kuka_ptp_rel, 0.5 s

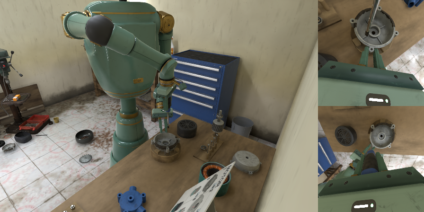R joints 95 4 -120 96 112 -62 77, 353 38 258, -7 12 -99, 47 -87 -14, 29. L joints -11 15 -41 105 5 -55 35, 312 50 84, 56 -31 -77, -47 -88 1, 15. Torso joints 519. Base. Camera 971 -456 676, -72 52 -47, 58 82 1

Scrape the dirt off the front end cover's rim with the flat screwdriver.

R: PTP_REL {A1 3.54, A2 -3.03, A3 -3.91, A4 0.87, A5 -2.07, A6 5.92, A7 22.04}
R: GRIP(18.9)
L: PTP_REL {A1 0.31, A2 0.42, A3 -0.48, A4 0.26, A5 0.05, A6 -0.32, A7 0.75}
L: GRIP(0.5)
SET_torso({t1 -1.1})
